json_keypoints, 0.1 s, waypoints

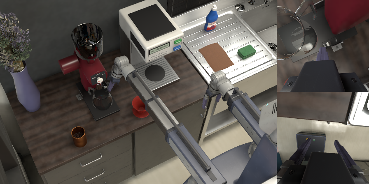R 465 -170 31, 0 0 -100, 0 -100 0, 80. L 805 286 44, 11 30 -95, 94 -34 0, 0. Camera -374 741 1856, 49 -27 -83, -47 -88 1
{"right": {"points": [465.0, -170.0, 151.2, 465.0, -120.1, 31.2, 465.0, -220.1, 31.2]}, "left": {"points": [791.8, 249.8, 157.2, 814.4, 282.6, 43.5, 795.5, 289.3, 43.5]}}

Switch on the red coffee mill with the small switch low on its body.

{"right": {"points": [464.3, -170.3, 151.6, 464.3, -120.4, 31.5, 464.3, -220.4, 31.6]}, "left": {"points": [814.2, 259.4, 157.1, 837.1, 292.3, 43.5, 818.3, 299.0, 43.5]}}
